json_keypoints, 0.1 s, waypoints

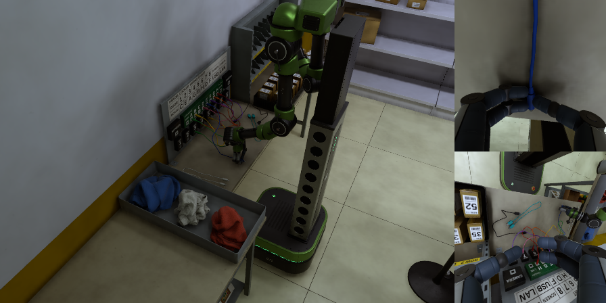R 299 -322 367, 11 46 -88, -24 87 43, 22, tips 0 -20 130, 12 18 131, -12 19 130. L 281 147 0, -17 3 -98, 0 -100 -3, 4, tips 0 12 126, 12 -11 129, -12 -9 130. Base. Camera -401 1574 1490, 36 -65 -67, -88 -48 1
{"right": {"points": [286.1, -377.6, 472.5, 303.7, -340.5, 357.8, 293.6, -304.2, 375.6], "thumb": [0.0, -20.0, 129.5], "index": [11.5, 18.4, 130.6], "middle": [-11.5, 19.1, 130.4]}, "left": {"points": [302.0, 143.3, 118.2, 281.4, 135.1, -0.3, 281.3, 159.5, 0.5], "thumb": [0.0, 11.6, 126.3], "index": [11.5, -11.1, 129.1], "middle": [-11.5, -8.8, 130.2]}, "base": [0.0, 0.0, 0.000]}

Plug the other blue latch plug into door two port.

{"right": {"points": [286.0, -378.0, 472.4, 303.6, -340.8, 357.8, 293.6, -304.6, 375.5], "thumb": [0.0, -20.2, 129.6], "index": [11.5, 18.7, 130.7], "middle": [-11.5, 19.2, 130.5]}, "left": {"points": [302.5, 143.7, 126.8, 281.5, 138.0, 8.3, 281.7, 158.0, 9.0], "thumb": [0.0, 6.6, 124.3], "index": [11.5, -6.1, 127.1], "middle": [-11.5, -2.8, 127.2]}, "base": [0.0, -0.6, 0.000]}
